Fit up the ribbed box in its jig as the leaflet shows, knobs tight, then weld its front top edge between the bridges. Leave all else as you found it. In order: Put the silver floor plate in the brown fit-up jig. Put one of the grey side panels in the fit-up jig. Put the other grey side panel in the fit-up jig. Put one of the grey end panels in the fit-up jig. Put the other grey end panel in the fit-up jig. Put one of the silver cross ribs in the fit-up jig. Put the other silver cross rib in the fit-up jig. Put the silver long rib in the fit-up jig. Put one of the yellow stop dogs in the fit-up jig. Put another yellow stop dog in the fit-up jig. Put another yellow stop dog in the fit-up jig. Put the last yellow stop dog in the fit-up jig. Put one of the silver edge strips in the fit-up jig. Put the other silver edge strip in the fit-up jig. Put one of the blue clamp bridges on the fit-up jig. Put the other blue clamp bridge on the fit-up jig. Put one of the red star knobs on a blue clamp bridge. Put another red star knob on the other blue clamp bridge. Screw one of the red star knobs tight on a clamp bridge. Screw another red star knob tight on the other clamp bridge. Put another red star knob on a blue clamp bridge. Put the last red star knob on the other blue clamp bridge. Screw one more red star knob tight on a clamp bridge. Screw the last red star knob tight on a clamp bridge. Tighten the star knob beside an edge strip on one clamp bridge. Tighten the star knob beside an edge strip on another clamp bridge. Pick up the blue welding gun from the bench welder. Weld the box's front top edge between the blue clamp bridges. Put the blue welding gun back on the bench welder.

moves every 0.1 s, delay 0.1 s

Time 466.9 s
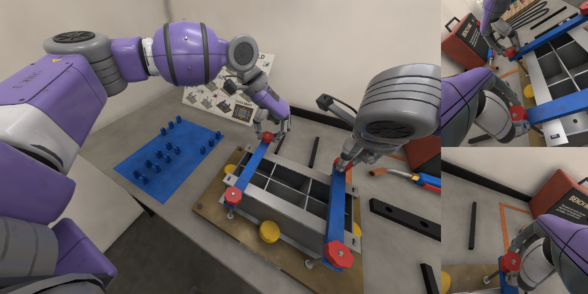C545 R574574307500600500590500543026t511528624i524569625m506569625r490542557e597504240 L533574333500600501406500534024t523471623i523430625m505432624r490457556e440525326

R500499501500510500500 L502499500500511501500
R501499501500509500500 L502499499500510501500
R501499502500509500500t514537483 L502499499500510500500
R501499501500509500500 L501499500500510500500
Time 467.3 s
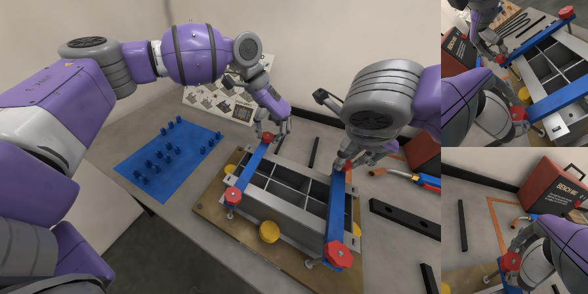C545 R574574307500600500596500529025t511528624i525570625m505568625r490543556e595504243 L533574333500600500413500548024t523471624i523431625m505432624r490457556e443527327

R501499501500509500500 L502499500500510500500
R501499501500509500500e493496506 L502499500500510500500t485468485i499514496m502513495
R501499502500510500500t517537483i496482494 L502499501500510500500
R501499501500510500500e492494506 L502499501500510501500
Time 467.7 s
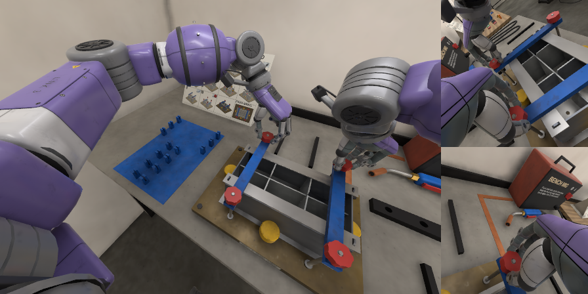C545 R574574307500600500598500518025t509529624i526569625m505568625r490543556e593504246 L533574333501600500419500558023t524470623i524432625m504432624r490457556e446528327

R501499501500510501500t520537482i495482494 L502499501500510501500
R501501500500499500500 L501500500500499500500
R501501500
L501500500
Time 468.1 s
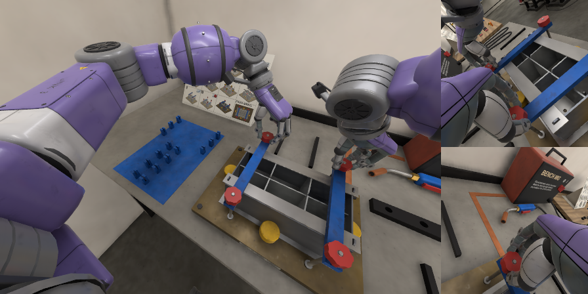C545 R574574307500600500599500511025t513528624i525569625m505569625r490543556e591503247 L533574333501600499423501563022t525470623i524432625m504432624r490457556e447529327

hold
hold
R501500500500510500500
R501500500500518500500t513537482
R502501500499523500500 Li499511496m502515494
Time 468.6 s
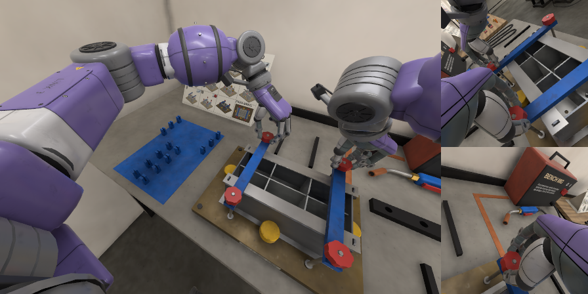C545 R574574308501600501600499510025t516529624i525569625m505569625r490543556e591503247 L533574333501600500421501561022t524470623i524433624m504431624r490457556e447529327

R501500500500500500500 L501500500500500500500
hold
hold
hold
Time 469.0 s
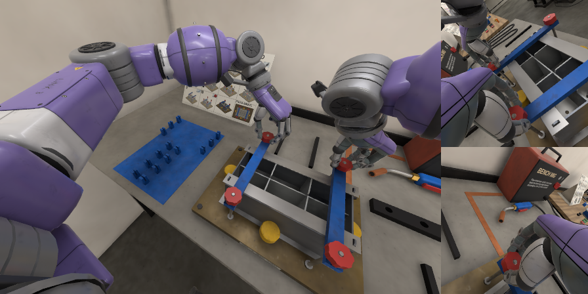C545 R574574308501600501600499504025t515529624i525569625m505570625r490543556e591504248 L533574333501600499420501560023t524470623i525433624m505431624r490457556e446529327

hold
L501500500500500500500i498510497
hold
hold
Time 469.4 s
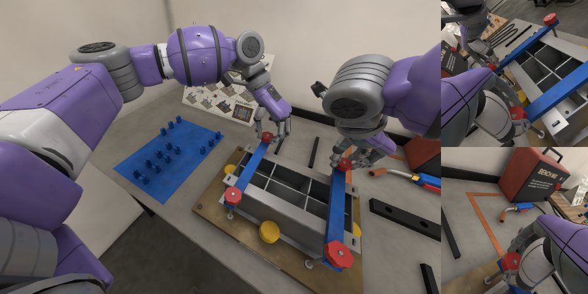C545 R574574308501600501600499505025t515529624i525569625m505570625r490543556e591504248 L533574333501600499420502560023t524470623i525433624m505431624r490457556e446529327

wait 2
Rt508521493i497490498m500489497 Lt495483494i499506499m501509497
Rt501502500i500499500m500499500 L501500500500503501500t499498500i500501500m500501500
Rt500499500i500501500m500501500 Lt500501500i500499500m500499500
Rt501499500i500502500m500501500 L500500499t498502500i500499500m500498500
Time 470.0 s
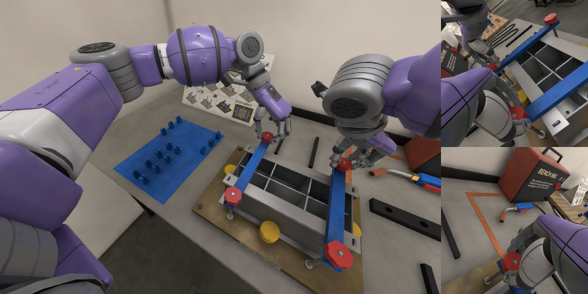C545 R574574308501600501600499504028t514527624i525570625m505570625r490543556e591504248 L533574333501600499420502560024t527471623i525432624m505431625r490457556e446529327

R500500500t501499500i500502500m500502500 Lt497501500i500498500m500497500
Rt501499500i500502500m500503500 Lt498502500i500497500m500497500
Rt501491500i499507500m500507500r500499503 Lt495511500i500491500m500492500r500501503
Rt501491499m501505500r500499505 Lt491517501i499489501m501491501r500501505
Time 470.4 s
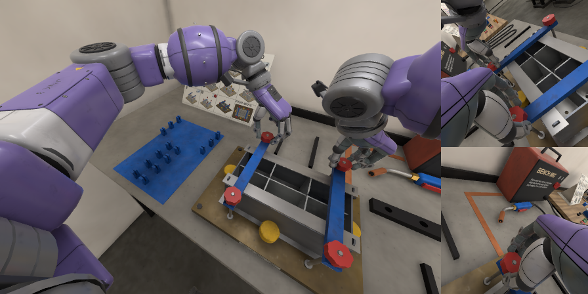C545 R574574308501600501600499503033t515524625i525572625m505573625r490543556e590504249 L533574333501600499421501561030t525473624i525429624m505427625r490457556e446529327

Rt500494500i499503500m501501500r500499505 Lt491514501i499492501m501494501r500501505
Rt500499500i499499500r500499505 Lt494506500i499498500m501498500r500501505
Ri499497500r500499505 Lt498500500i499500500r500501505
Rr500499504 Lt499498500r500501504
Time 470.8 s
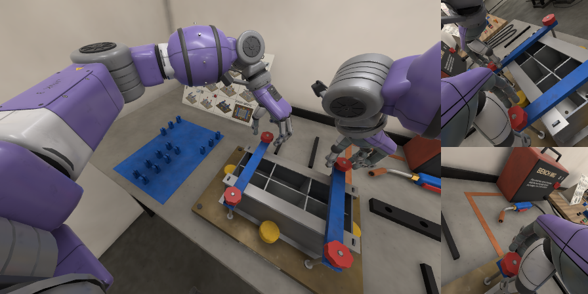C545 R574574308501600501600499503044t515517624i524577625m506575625r490541563e590504249 L533574333501600499421501561052t516488624i524420625m506420625r490458562e446529327

Rt500501500i500499500 Lr500501503
L500499500
R500497500 L500497500
R500491500 L500492500
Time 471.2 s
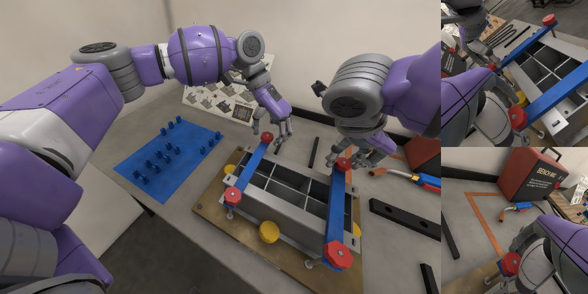C545 R574574308501600501600499503042t515518624i524575625m506575625r490540566e590504249 L533574333501600499421501561051t515486624i524420625m506420625r490460566e446529327

R500485500501498499500 L500486500500498500500
R499479499504494498500 L500481500499494499500
R499476499507489497500 L500479500498489498500
R500475498509486496500 L499479500498485497500
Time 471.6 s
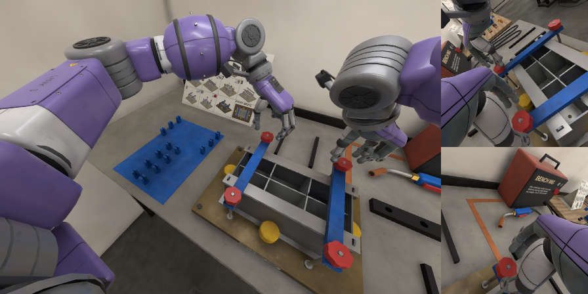C545 R574567308503600504600497509042t515518624i524575625m506575625r490540566e591501246 L533568333502600498418502556051t515486624i524420625m506420625r490460566e445527327

R500477499509484496500 L500481500498482496500e480491496
R500481501510483496500e510490477 L500483501497481496500e481491496
R500486503510483496500 L500485501497481496500e484491496
R501490506511483496500 L502487501497481495500
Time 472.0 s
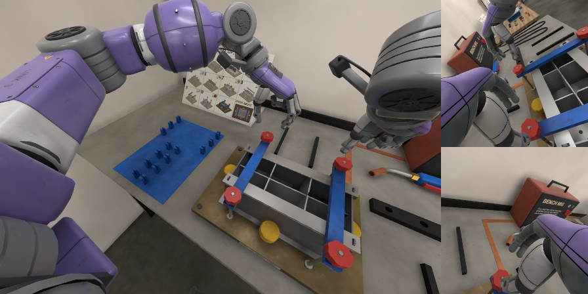C545 R574558308506598519594488531042t515518624i524575625m506575625r490540566e595496238 L533560333508600496406509533051t515486624i524420625m506420625r490460566e439523326

R501496509511484498500 L504491502498482495500
R502502513511483499500 L505494503498481496500
R502507515511483499500 L507498504499481496500
R503511517512483500500 L509501504499481495500
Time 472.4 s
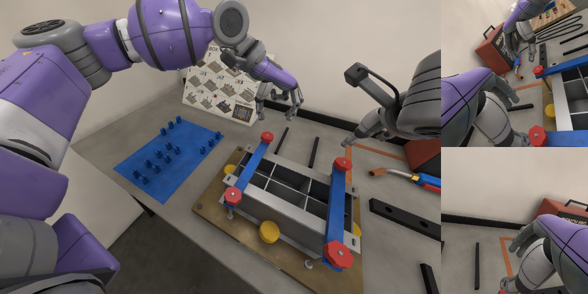C545 R574557313503594535584479550042t515518624i524575625m506575625r490540566e600498230 L535556334515599496401515507051t515486624i524420625m506420625r490460566e433521324

R503513519512484501500e515521487 L510504504499482495500
R504514519512484502500e513522488 L511506505499482495500
R504513520511483503500 L512508506500482495500
R504513519511483503500 L513510505500482495500e507495501
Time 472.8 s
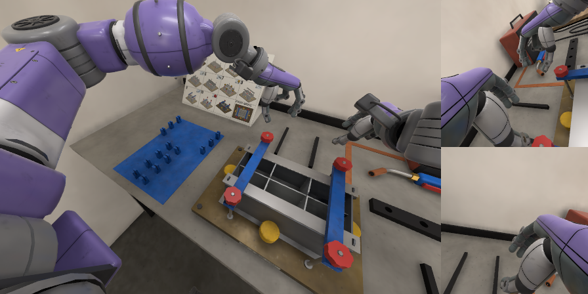C545 R575562321492587549571471564042t515518624i524575625m506575625r490540566e606507225 L539558336522598500404522481051t515486624i524420625m506420625r490460566e432520323

R504513520512483504500 L514511505500481495500
R504513520512483504500 L514510505501481495500
R505512519510485504500 L513510505501481495500
R504512516508487504500 L514510505502481495500
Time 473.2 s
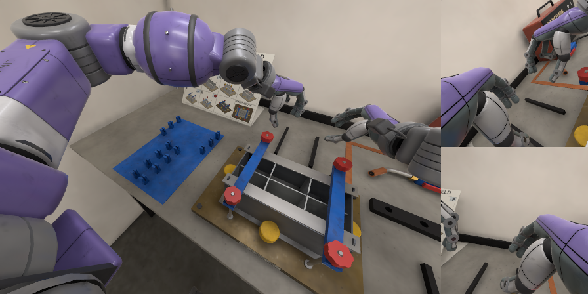C545 R576566330475578558555463574042t515518624i524575625m506575625r490540566e610518221 L545562338528596507414528457051t515486624i524420625m506420625r490460566e435519324

R503508511506491503500 L514510506502481495500
R502504505504495502500 L514509505502481495500
L514509505502481495500e526508504
L514510505502481495500e530509503
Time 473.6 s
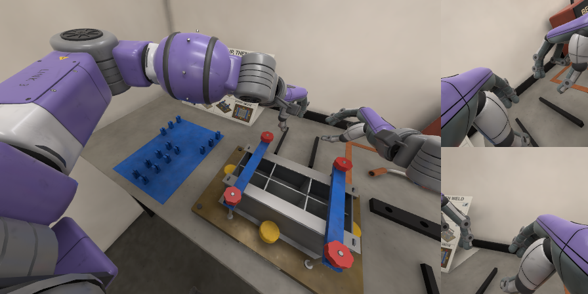C545 R576569334466573559548459578042t515518624i524575625m506575625r490540566e611525220 L551566341531594517431534437051t515486624i524420625m506420625r490460566e442524326

L514509505503482496500
L511509504502485497500
L508505502502490497500
L503503501501495498500
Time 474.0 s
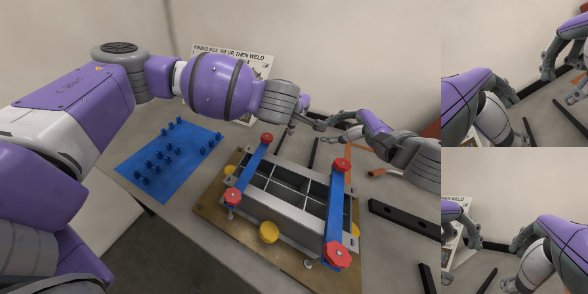C545 R576570334466573560548459577042t515518624i524575625m506575625r490540566e611527220 L556571343531591527449540424051t515486624i524420625m506420625r490460566e453529328

hold
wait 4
R500500501
hold
hold
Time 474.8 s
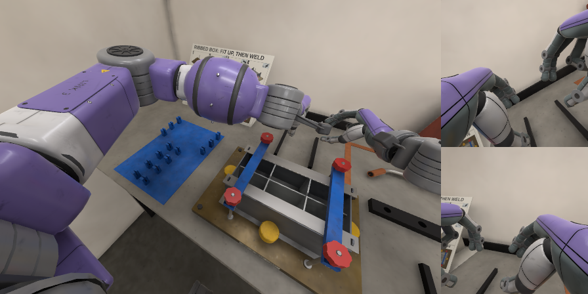C545 R576570334466573560548459577042t515518624i524575625m506575625r490540566e611527220 L557571343532591528451541423051t515486624i524420625m506420625r490460566e455530328

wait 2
B500497500
B501494500
B501491500
B501488500
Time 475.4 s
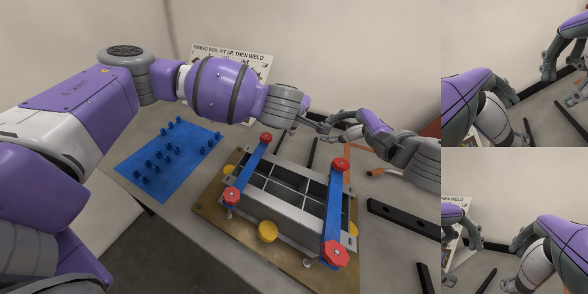C545 R577570334466573560548459577042t515518624i524575625m506575625r490540566e611527221 L557571343532591528451541423051t515486624i524420625m506420625r490460566e455530328

B501484500
B502481500
B502478500
L501500500 B502476500
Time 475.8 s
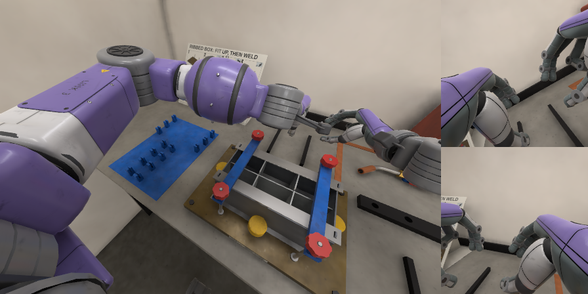C545 R577570334466573560548459577042t515518624i524575625m506575625r490540566e610527221 L557571343532591528451541423051t515486624i524420625m506420625r490460566e455530328

B502473500
B503471500
B503468500
B503466500
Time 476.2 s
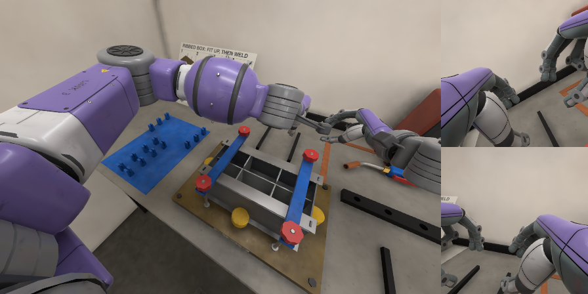C545 R577570334466573560548459577042t515518624i524575625m506575625r490540566e610527221 L557571343532591528451541423051t515486624i524420625m506420625r490460566e454530328

B503465500
B504463500
B504462500
B504460500
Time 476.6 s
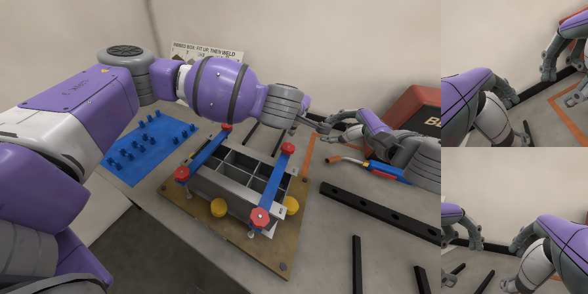C545 R577570334466573560548459577042t515518624i524575625m506575625r490540566e610527221 L557571343532591528451541423051t515486624i524420625m506420625r490460566e454530328

B503459499
B503458499
B504459500
B504459500
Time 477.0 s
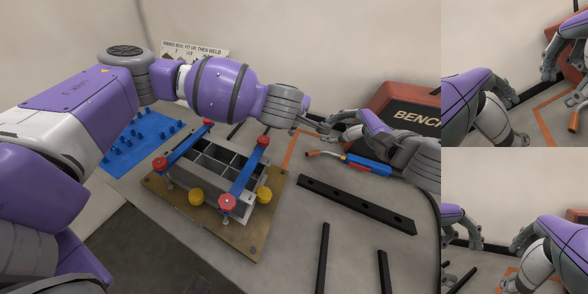C545 R576570334466572560548459577042t515518624i524575625m506575625r490540566e609527222 L557571344532591528451541423051t515486624i524420625m506420625r490460566e453530329

B504459500
B504458500
B504459500
B504460500
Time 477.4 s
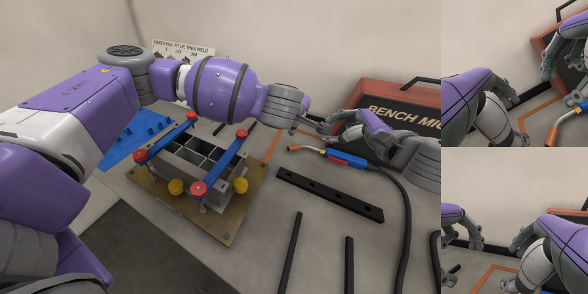C545 R576570334466572560548459577042t515518624i524575625m506575625r490540566e609527222 L557571343531591528451541423051t515486624i524420625m506420625r490460566e453530329

B503462500
B503464500
B503465500
B503467500
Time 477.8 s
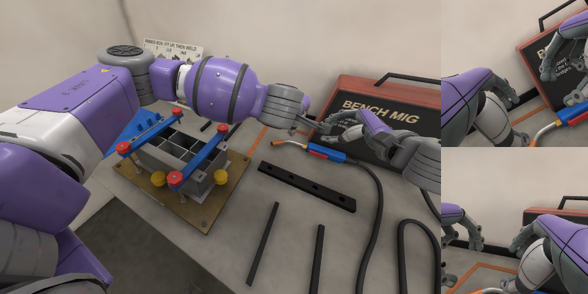C545 R576570334466573560548459577042t515518624i524575625m506575625r490540566e610527221 L557571343532591528451541423051t515486624i524420625m506420625r490460566e454530328

R501500500 B503469500
B503472500
B502474500
B502477500
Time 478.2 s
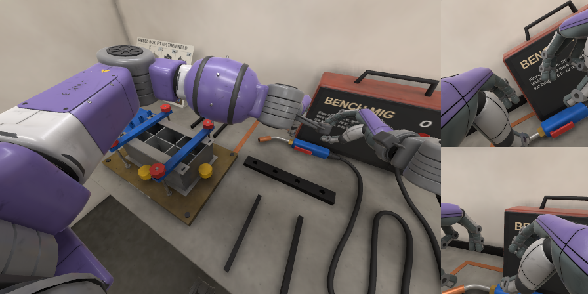C545 R577570334466572560548459577042t515518624i524575625m506575625r490540566e610527221 L557571343531591528451541423051t515486624i524420625m506420625r490460566e454530328

B502480500
B502483500
B501486500
B501489500
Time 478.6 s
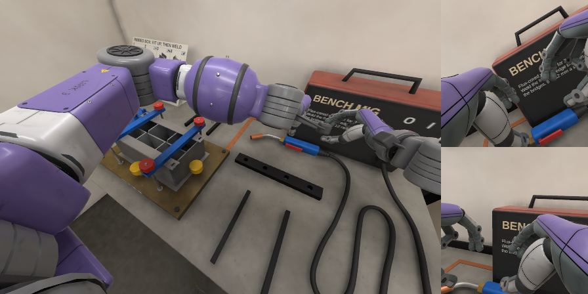C545 R577570334466573560548459577042t515518624i524575625m506575625r490540566e611527221 L557571343531591528451541423051t515486624i524420625m506420625r490460566e455530328

B501493500
B500496500
hold
hold
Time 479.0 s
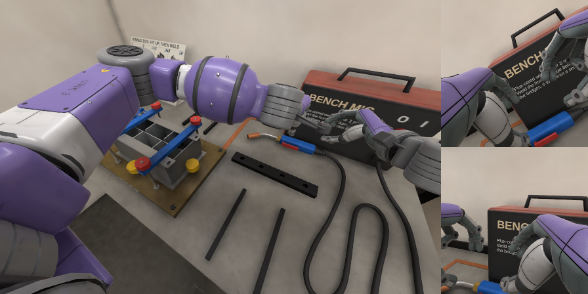C545 R577570334466573560548459577042t515518624i524575625m506575625r490540566e611526220 L557571343531591528451541423051t515486624i524420625m506420625r490460566e455530327

hold
hold
R505505509 L505505509
R510511519 L511511519
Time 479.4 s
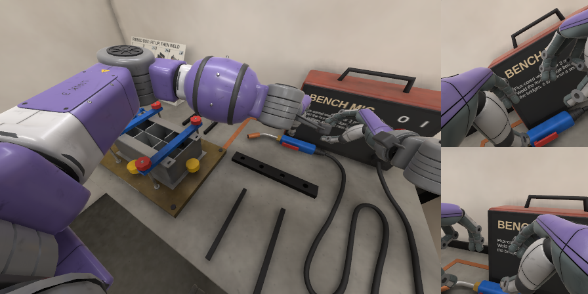C545 R577570334466573560548459577042t515518624i524575625m506575625r490540566e611527220 L557571344532591528451541423051t515486624i524420625m506420625r490460566e455530328

R515517529 L516517529
R518522533 L518521534500499500500e515510499
R515530527 L516529528e516514498
R510535518500500500500 L511536519e513520497
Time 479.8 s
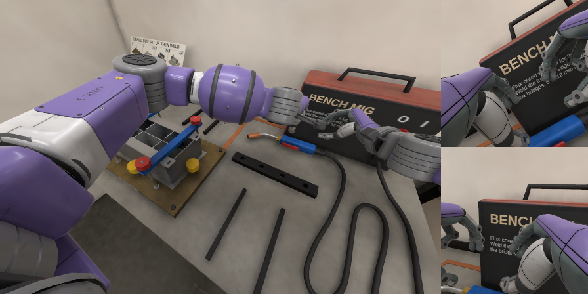C545 R583577346465573559548459578042t515518624i524575625m506575625r490540566e609531228 L563578355531591528452540422051t515486624i524420625m506420625r490460566e460534327

R505533508 L505533509e508518498
R502524503 L501524503
R502514501m500502500 L500513500
R501505501500500500500
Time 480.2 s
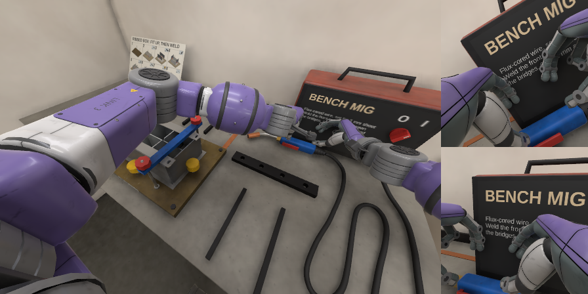C545 R585589349465573559548459578041t515518624i524575625m506574625r490540566e606542232 L565590359531591528452541422051t515486624i524420625m506420625r490460566e464540327

Rm500503500 L501501500
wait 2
Rm500503500
hold
L501501501
Rm499503500
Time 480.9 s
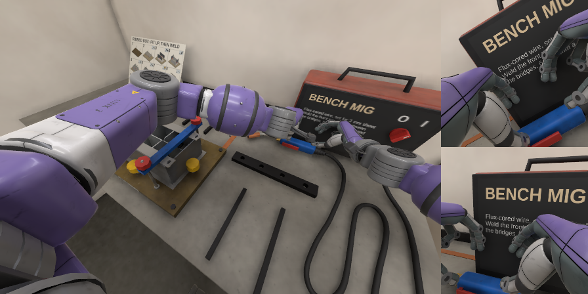C545 R585589349466572560548459577041t515518624i524575625m507575625r490540566e606543232 L565591359531591528452541422051t515486624i524420625m506420625r490460566e464541326

hold
L500500501
hold
R502507501 L499507501
R502520501499499500500 L498519500500499499500
R502527501 L498525500
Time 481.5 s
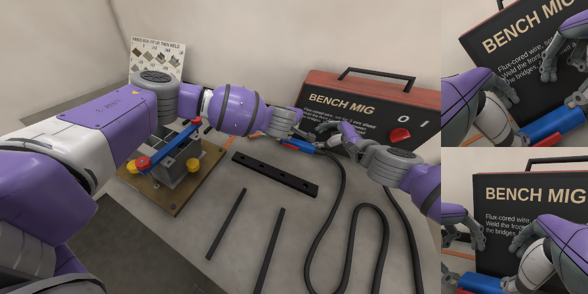C545 R585590349466572560548458577042t515518624i524575625m506575625r490540566e606544232 L566591359531591528452541422051t515486624i524420625m506420625r490460566e464541326

R502523501 L500521500
R502516501499500501500 L501515500
R502515501 L500514500e503504498
R501512499 L499512499e501502499
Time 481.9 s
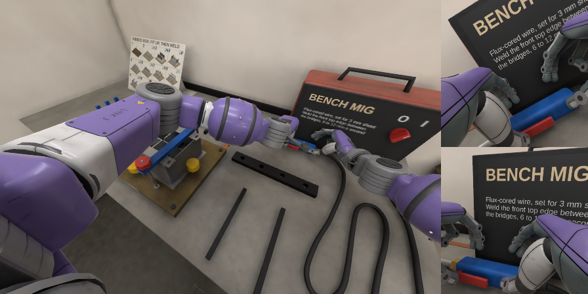C545 R585599349466573559547459578042t515518624i524575625m507576625r490540566e604552232 L565600359532590529453541422051t515486624i524420625m506420625r490460566e465547325

R499507496m499502501 L498506496e498501500
R497503493 L496503493e496502500
R495499492m500499500 L495500492
R494500491m500497499e503497496 L495500492
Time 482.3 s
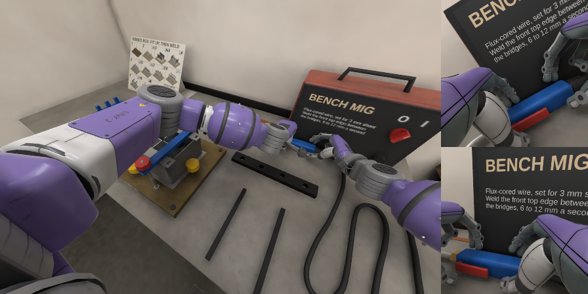C545 R584602347465573559548459578043t515518624i524575625m506579626r490540566e604554231 L564603357532590529453541422052t515486624i524420625m506418625r490460566e464548325

R494501492e504496494 L495502492m500503500
R494501492m500495499 L495502492
R495502491m501494499 L495502492m500504500
R496502494496499503500m501493499 L497502495495500503500
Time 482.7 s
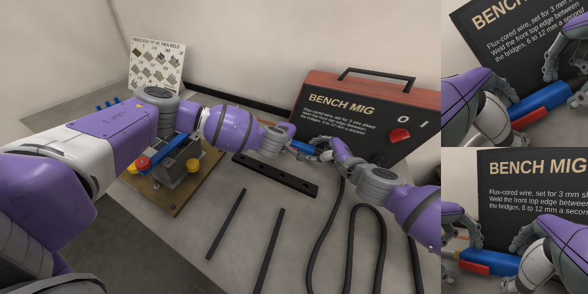C545 R582602344465573559548459578044t515518624i524575625m506580626r490540566e605553228 L562603354532590529453542422052t515486624i524420625m506418625r490460566e462549325

R498503499489499506500m500492499 L500503500489500507500m500505500
R500504503484499509500m500491498 L502504503484500510500m500506500
R501505504482500510500m499489498 L503506505482500511500m500506500
R501508504482500511500m499488498 L503509505481500511500m500506501e517483500
